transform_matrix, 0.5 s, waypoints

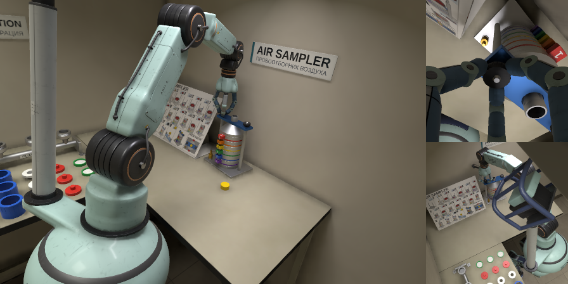R 536 -16 233, 0 1 -100, -13 -99 -1, 23, tips 0 -20 146, 17 9 146, -18 10 146. Base. Camera -434 -408 586, 82 36 -43, 44 -89 10
matrix: 0.991 -0.131 0.003 0.536 -0.131 -0.991 0.007 -0.016 0.002 -0.007 -1.000 0.233; gripper: 0.023; thumb: 0.000 -0.020 0.146; index: 0.017 0.009 0.146; middle: -0.018 0.010 0.146
base: 0.000 0.000 0.000

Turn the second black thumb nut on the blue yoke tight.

matrix: 0.984 -0.178 0.003 0.536 -0.178 -0.984 0.006 -0.017 0.002 -0.006 -1.000 0.233; gripper: 0.033; thumb: 0.000 -0.025 0.146; index: 0.021 0.012 0.146; middle: -0.023 0.013 0.146
